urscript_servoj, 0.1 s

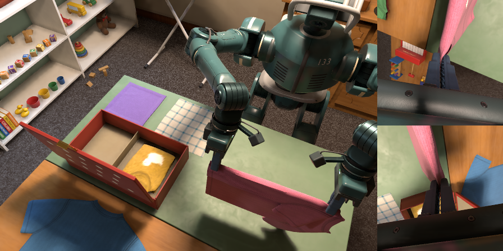R joints 119 18 -103 58 -76 88 -52, 618 -139 279, 32 0 -95, 95 -1 32, 4. L joints 114 22 -92 60 94 -92 -53, 619 156 277, 33 0 -94, -94 1 -33, 4. Torso joints 284. Base. Camera 994 -45 946, -55 -25 -79, -40 92 -1
servoj([2.0819, 0.3211, -1.7891, 1.0052, -1.3348, 1.5329, -0.8996]) # right
rq_move(245) # right
servoj([1.9887, 0.3771, -1.5993, 1.0386, 1.6387, -1.6120, -0.9231]) # left
rq_move(246) # left
set_torso([0.284])
set_base([0.000, 0.000, 0.0000])

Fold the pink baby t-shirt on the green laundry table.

servoj([2.0926, 0.2989, -1.7809, 0.9443, -1.3415, 1.5381, -0.9364]) # right
rq_move(250) # right
servoj([2.0037, 0.3452, -1.5884, 0.9766, 1.6273, -1.6128, -0.9470]) # left
rq_move(255) # left
